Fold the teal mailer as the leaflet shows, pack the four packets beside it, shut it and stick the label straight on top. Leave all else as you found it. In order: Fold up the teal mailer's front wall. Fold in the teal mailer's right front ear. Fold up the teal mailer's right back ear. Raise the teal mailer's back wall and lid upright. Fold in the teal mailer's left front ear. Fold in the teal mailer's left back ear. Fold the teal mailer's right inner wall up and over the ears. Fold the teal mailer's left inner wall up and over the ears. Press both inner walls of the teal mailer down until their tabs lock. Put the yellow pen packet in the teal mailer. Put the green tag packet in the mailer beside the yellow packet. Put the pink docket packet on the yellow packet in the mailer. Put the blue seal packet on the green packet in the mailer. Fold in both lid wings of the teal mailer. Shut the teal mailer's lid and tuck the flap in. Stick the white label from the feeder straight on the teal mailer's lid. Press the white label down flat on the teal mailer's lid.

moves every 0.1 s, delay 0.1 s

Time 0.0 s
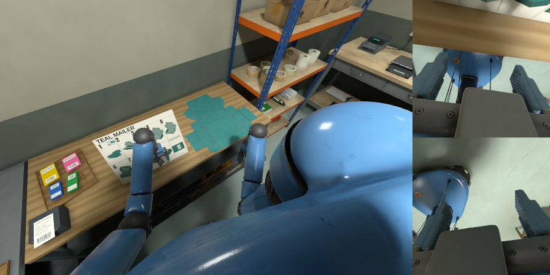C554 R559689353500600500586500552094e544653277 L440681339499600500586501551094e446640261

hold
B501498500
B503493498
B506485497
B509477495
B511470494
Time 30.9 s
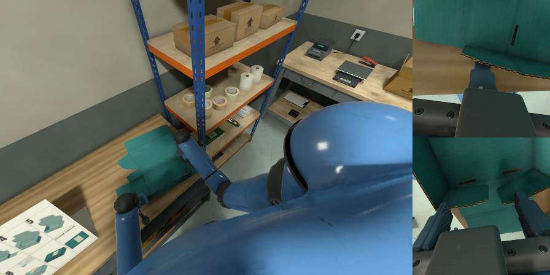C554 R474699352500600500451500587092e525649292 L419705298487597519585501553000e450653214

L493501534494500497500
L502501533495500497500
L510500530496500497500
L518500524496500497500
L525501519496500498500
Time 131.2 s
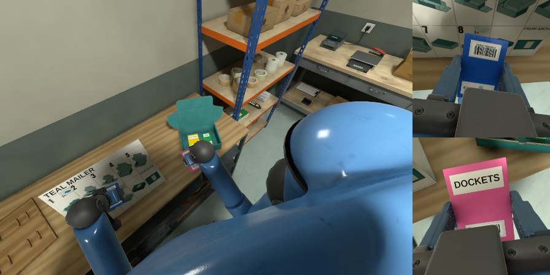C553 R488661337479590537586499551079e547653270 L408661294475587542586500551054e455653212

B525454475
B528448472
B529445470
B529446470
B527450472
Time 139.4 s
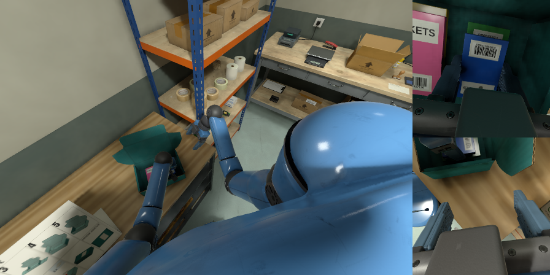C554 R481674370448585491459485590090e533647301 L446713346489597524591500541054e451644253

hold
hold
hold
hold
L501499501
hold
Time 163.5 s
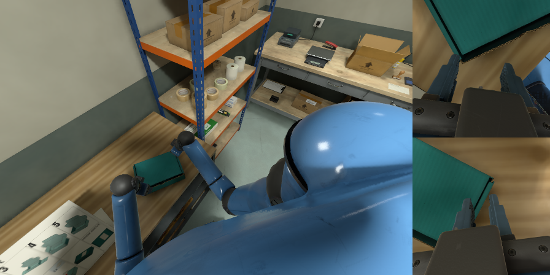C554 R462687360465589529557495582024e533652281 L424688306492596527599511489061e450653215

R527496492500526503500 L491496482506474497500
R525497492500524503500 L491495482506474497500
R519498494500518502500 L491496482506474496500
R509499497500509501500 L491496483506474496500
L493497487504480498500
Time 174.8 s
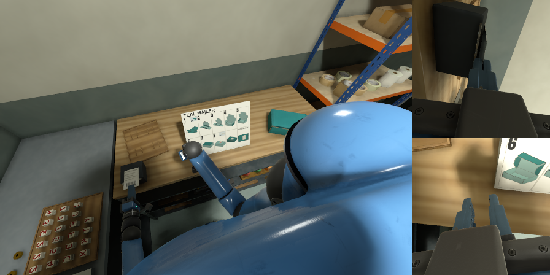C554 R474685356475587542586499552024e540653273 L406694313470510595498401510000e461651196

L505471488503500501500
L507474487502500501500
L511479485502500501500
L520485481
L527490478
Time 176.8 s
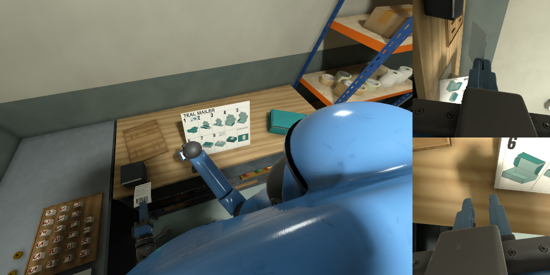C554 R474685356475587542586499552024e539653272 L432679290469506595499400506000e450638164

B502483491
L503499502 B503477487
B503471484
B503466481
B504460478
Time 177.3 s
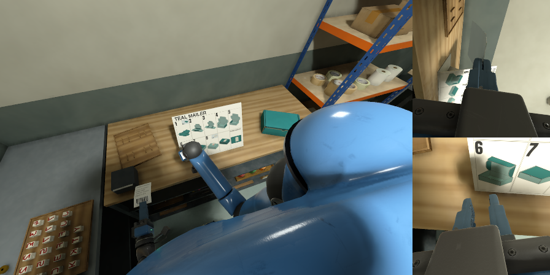C554 R474685356476587542586499552024e542653273 L432679290469506595499400506000e451638166

B504455475
B504451472
B504448470
B505444468
B505440467
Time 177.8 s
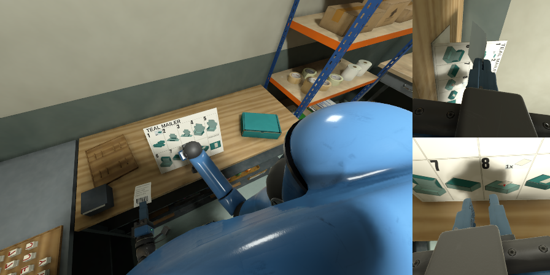C554 R474685356475587542586499552024e543653274 L432679290469506595499400505000e452638167

B505438465
B505437464
B506436464
B506436464
B505436464
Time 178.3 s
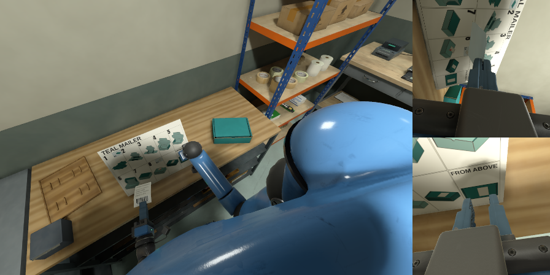C554 R474685356475587542586499552024e540653272 L432679290469506595499400506000e450638164

B505437464
B505438465
B505441466
B505443468
B505447470
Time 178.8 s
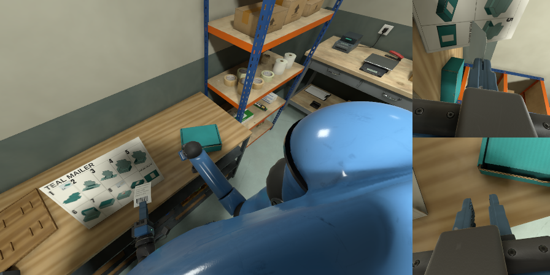C554 R474686356475587542586499552024e542653274 L432679290469506595499400506000e451638166

B504451472
B504455474
B504460477
B504465480
B503471484
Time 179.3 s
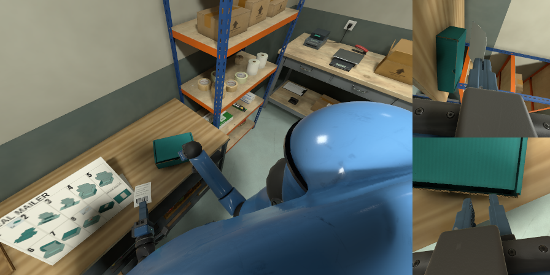C554 R474685356475587542586499552024e541653273 L432679290469506595499400506000e450638165

B502477487
B502483490
B502489494
hold
hold
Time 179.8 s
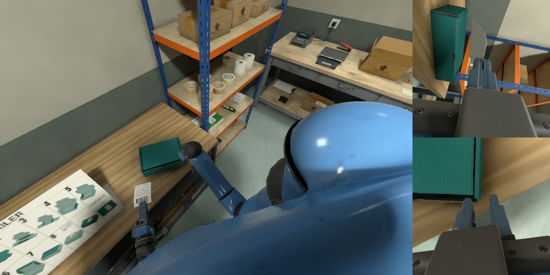C554 R474685356475587542586500552024e539653272 L432679290469506595499400506000e449638163

hold
hold
hold
hold
R494500515495501504476 L505501519
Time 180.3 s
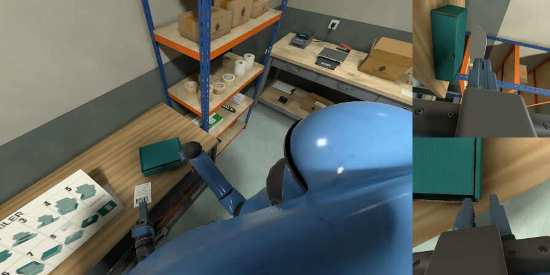C554 R474685356475587542586499552024e540653273 L432679290469506595499400505000e450638164

R487500529489501507500 L507503538
R484501535487501508500 L507504546500499500500
R482501535487501509500 L507506546
R482500535487502509500 L509506545
R484498534488502509500 L509504543
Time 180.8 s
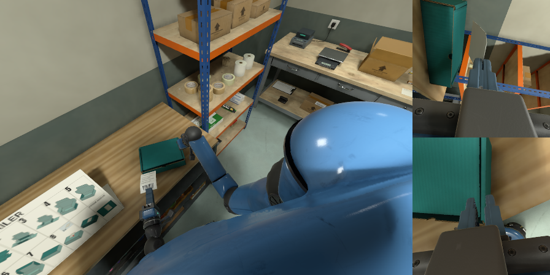C554 R467686371464590525585521548000e529649293 L436681310468505595499400505000e447648184

R485497533489501509500 L509504542
R486498530490501508500 L509505542499499500500
R492499518494501504500 L508505542
R497500506 L507505543
R499500500500500500500 L507506543
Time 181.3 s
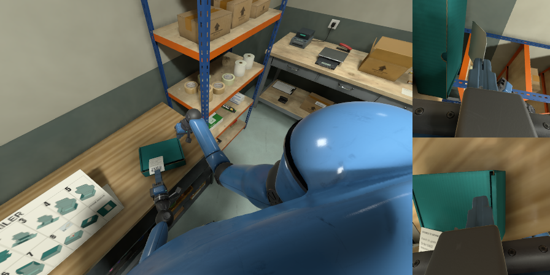C554 R460686385454588510583539541000e523642308 L440684334467506594499400506000e449653207

L507506542
L506507541
R501499499 L504508538
L502506523
L501502507
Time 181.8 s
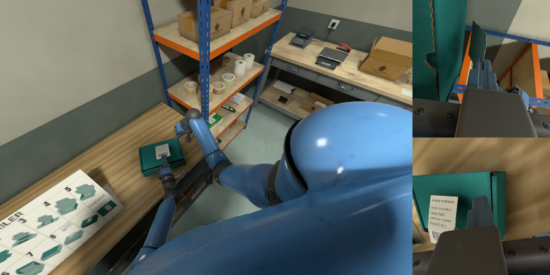C554 R460685385454588510583539541000e523642308 L443687355467505594499400505000e452652228

hold
hold
hold
R500500500 L500500500
L499504502
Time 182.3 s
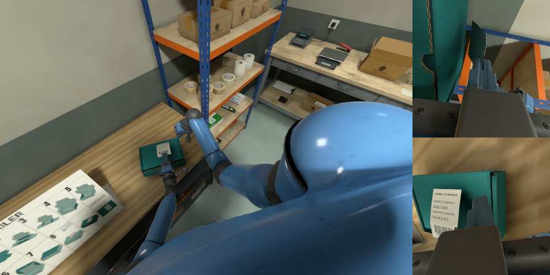C554 R460685386454588511583539541000e523642309 L443688357467506594499400506000e452652230

L498509504
R491503498500501498500 L498511503
R475507494501502495500 L499511501
R464510491501502492500 L500511498
R462511491501502491500 L500509497
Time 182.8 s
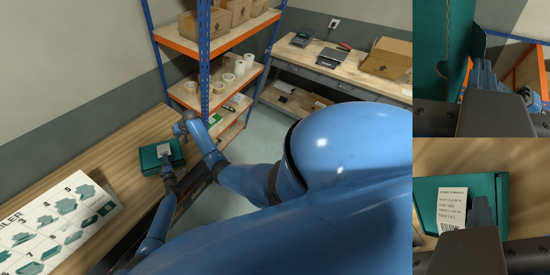C554 R455687384457589511584536540000e519641308 L442692358467506594499400506000e452651233

R463511491502502491500 L500506497
R466511492502503491500
R475513495501502494500 L501501500
R487516497501501497500
R496515499
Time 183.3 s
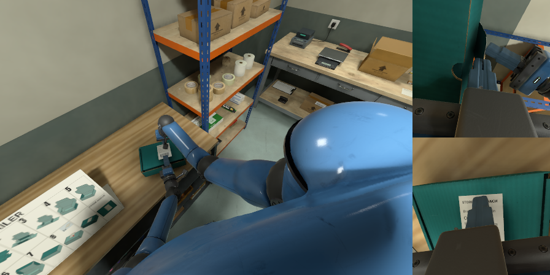C554 R436695380473595515591520537000e505633312 L443695357467506594499400506000e453651234

R499510499
R500505500
hold
hold
R500502500 L500500499500500500514
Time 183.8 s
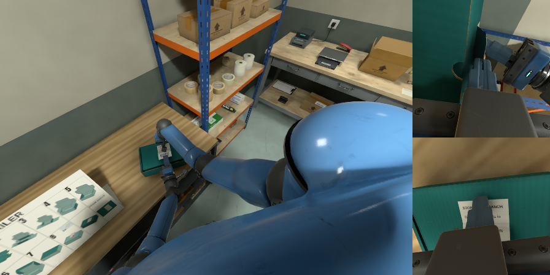C554 R435699380473595516591520537000e504633312 L443695357467506594499400506000e453651234

L500500499500500500509
hold
hold
hold
hold
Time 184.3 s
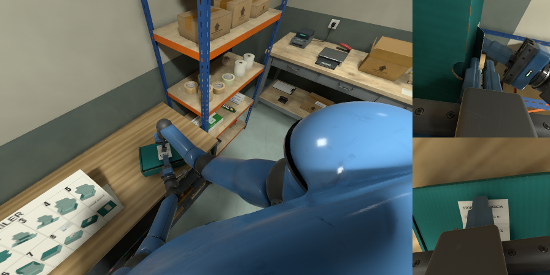C554 R435699380473595516591520537000e504633312 L443695357467506594499400506008e453651234

hold
L500498500
L500497498
L503498490500505500500
L505498481501510500500
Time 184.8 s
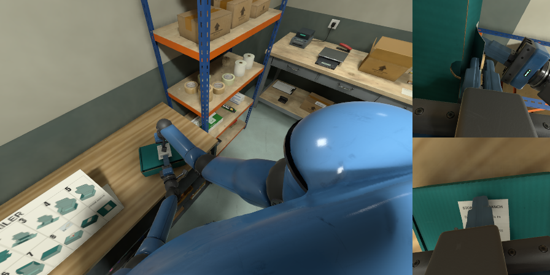C554 R435699380473595516591520537000e504633312 L443694356468506595499400506008e452652231

L502498476501512500500
L498497477500511500500
L492497480500508500500
L488496483500506500500
L486495484500505500500
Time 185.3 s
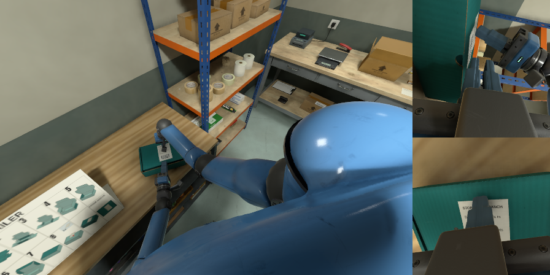C554 R435699380473595516591520537000e504633312 L443693345485506599500400506008e450653217

R500501500 L485495485500505500500
R500498499 L485495485500505500500
R501496498 L484495485501504500500
R501494498 L483495484501504500500
R504495490 L477494483500501500500
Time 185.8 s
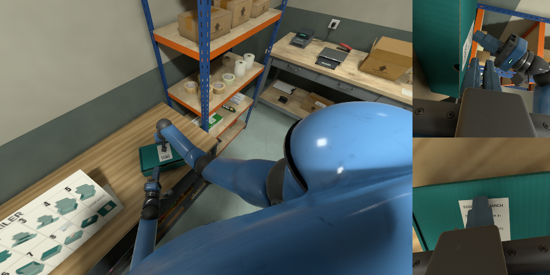C554 R435698379473595516591520537000e505633311 L434690335495505600501400505008e452653206

R509499474 L463491481499496500500
R510504470 L453489480500493500500
R505507482 L451490480500491500500
R501508495 L461493485500493500500
L480497494
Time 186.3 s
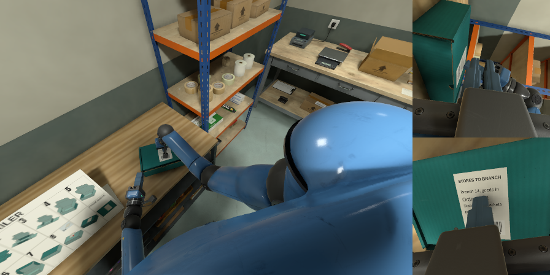C554 R438698370473595516591520537000e509640304 L414686326487506599500400506008e455652203

R500500501
R500495500 L500500502500499500500
R503492492
R508495477
R510502473
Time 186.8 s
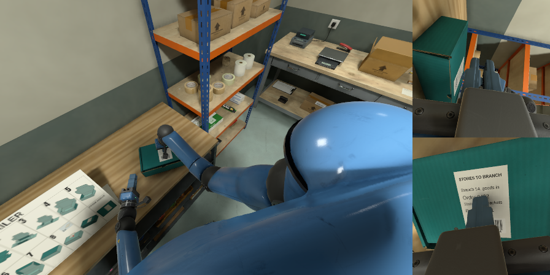C554 R439697368473595516591520537000e511641301 L409686324484506599500400506008e457652203

R506507483
R502508495
hold
R499500502
R499494503
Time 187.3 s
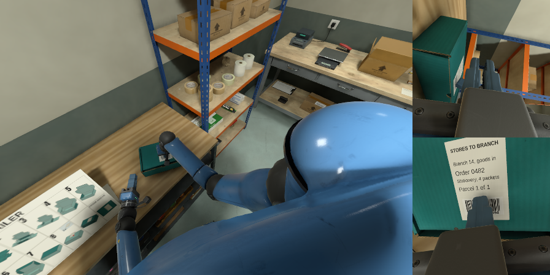C554 R441699361473595516591520537000e514645297 L409685325484506599500400506008e456652203

R496491513
R490492532
R486496542
R487500537
R492503525
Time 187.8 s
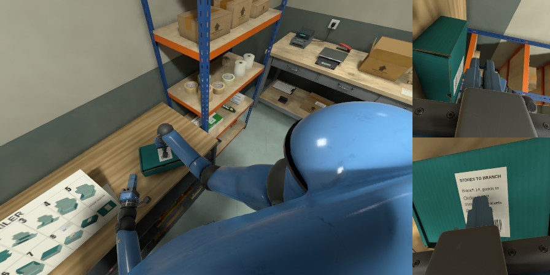C554 R437696373473595516591520537000e508638306 L409685325484506598500400506008e456652203

R496507512
R499507502
R501504498
hold
hold
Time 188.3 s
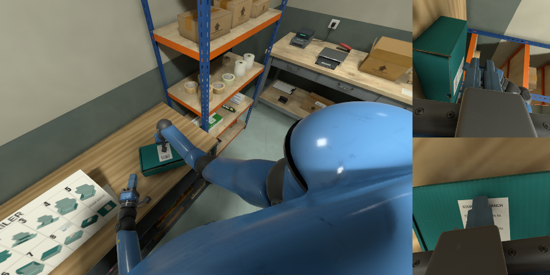C554 R435699379473595516591520537000e504633311 L409686325484506599500400506008e456652203

hold
hold
R502488499499500500540 L500500500500500500540
R505474499500500500540 L500500500500500500540
R510474499501500500540 L500500500500500500540
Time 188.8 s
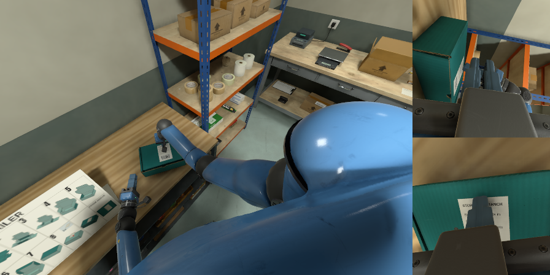C554 R436695379473595515591520537000e506634310 L409686324484506599500400506008e456652203

R519484497502501499540 L500499500500500500540
R534490495504501498540 L500499500500500500540
R549492492506501497540 L500499499500500500536
R557492491506502497529
R558493490506502497500 L501500500
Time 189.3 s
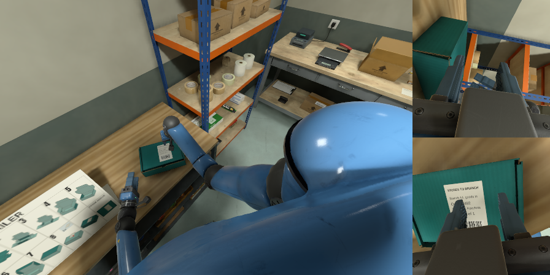C554 R454687376476594523592515537062e519645300 L409686324484506599500400506048e457652203

R557494491507502497500
R556494491507502496500 L500500500
R556494492506502496500
R556493492506502497500
R555493493506502497500
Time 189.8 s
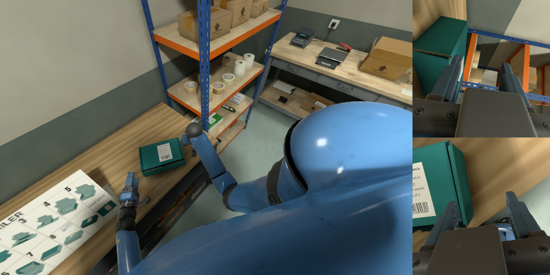C554 R484684372482592535594506534070e535652283 L409686324484506599500400506069e456652203

R550494494506502497500
R531496497
R510499499501500498500
hold
hold
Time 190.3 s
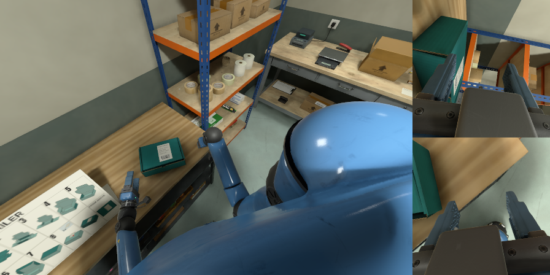C554 R501681370486590541594500533070e539653276 L409686325484506599500400506070e456652203

hold
hold
R501499499
hold
hold
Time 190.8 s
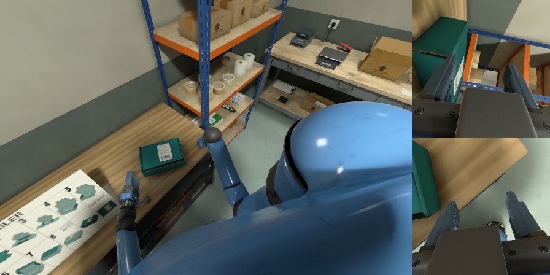C554 R501681370486590541594500533070e539653276 L409686324484506599500400506070e456652203

R500500500
hold
hold
R479504499498499502460
R457508499495499503460
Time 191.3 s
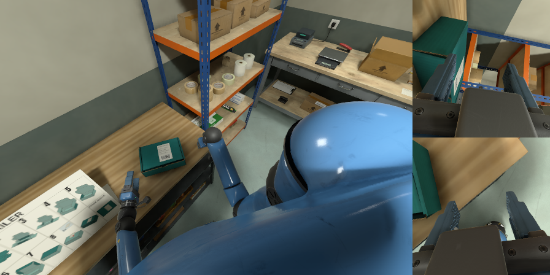C554 R500682369486590541594500533070e539653277 L409686324484506599500400506070e456652203

R449508501494499503460
R449508501494498503460
R450507500494498503460
R451506499494499503466
R451507499494499503500
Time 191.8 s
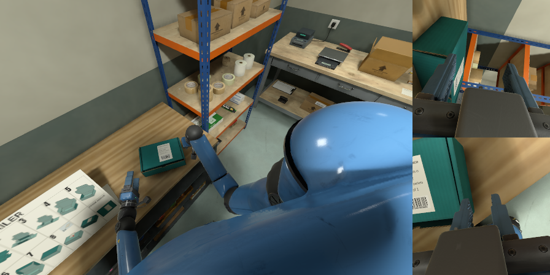C554 R473686369480593530593509535030e528650289 L409686324484506598500400506070e457652203

R451507500494498503500
R451507501494498503500
R452508501494498503500
R457509500495499503500
R466511500496499503500
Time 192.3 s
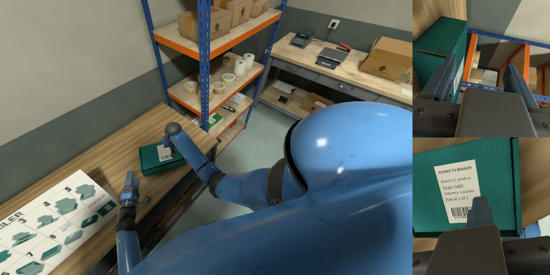C554 R446691369475595519592517536000e513642301 L409686324484506598500400506070e456652203

R480515500
R493518500
R500516500
R501510501
R501505501
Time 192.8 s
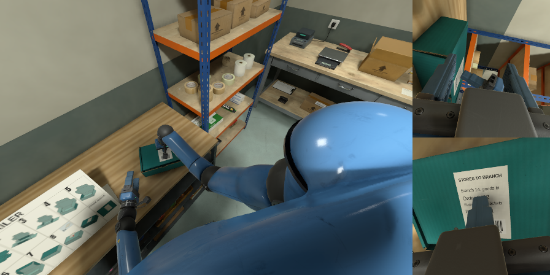C554 R438699370473595516591520536000e510640303 L409686324484506599500400506070e456652203

R501502500
R501498499
R503494495
R507496481
R510501470
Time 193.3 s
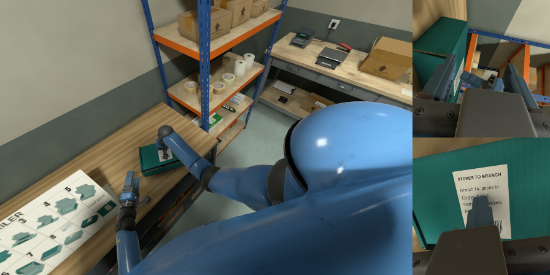C554 R439698367473595516591520536000e512642299 L409686324484506599500400506070e457652203

R508506477
R503508492
R500506500499500500500
hold
hold
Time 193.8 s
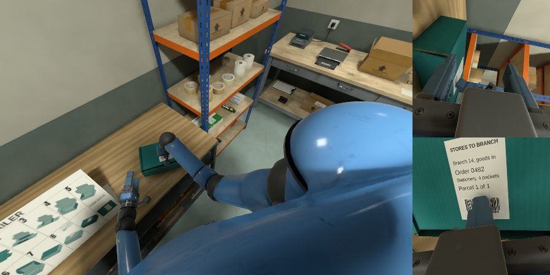C554 R441699361472595516591520536000e514645296 L409685325484506599500400506070e456652204

hold
hold
R500489501500500500540
R502475501500500500540
R508474502501500499540
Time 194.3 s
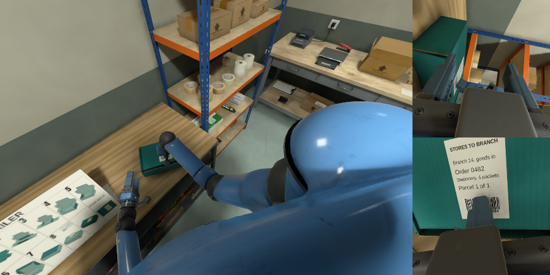C554 R442698360473595515591520536000e515645296 L409686325484506599500400506070e456652203

R517482502502501499540
R532488504504501498540
R546491506506501497540
R551492507506502497540
R550493507506502497534
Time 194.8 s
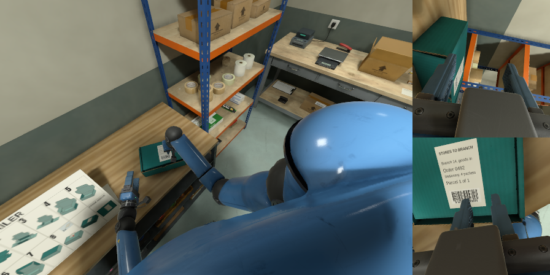C554 R458688363476594523592515536043e525649290 L409686324484506599500400506070e456652203

R549493508506502497500
R549492508507502497500
R549492507507502496500
R550492506506502496500
R551493506506502497500
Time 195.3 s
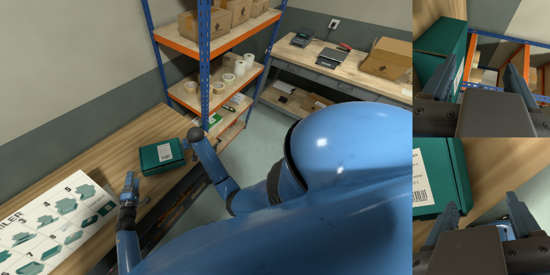C554 R482684366482592534594506534070e534652282 L409686324484506599500400506070e456652203

R548495506506501497500
R529497504504501498500
R509499502
hold
hold
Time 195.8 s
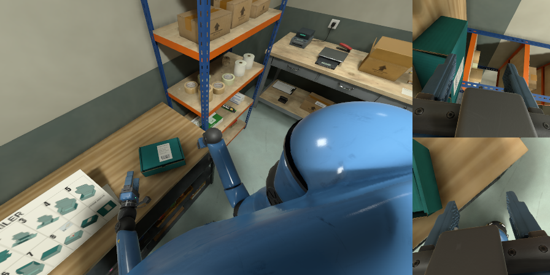C554 R501681369486590541595501532070e540653275 L409686324484506599500400506070e456652203

hold
hold
hold
hold
hold
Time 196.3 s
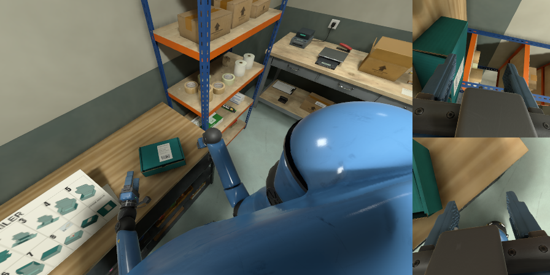C554 R501681369486590541595500532070e540653275 L409686324484506599500400506070e456652203

R500500500
hold
hold
hold
hold
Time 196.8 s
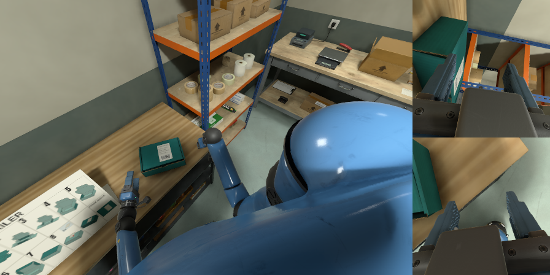C554 R501681369486590541595500532070e540653275 L409686324484506599500400506070e456652203

hold
hold
hold
hold
hold
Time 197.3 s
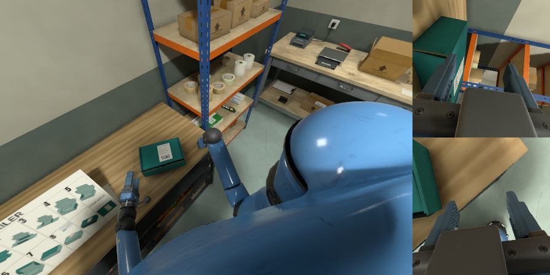C554 R501681369486590541595500532070e540653275 L409686324484506599500400506070e456652203

done
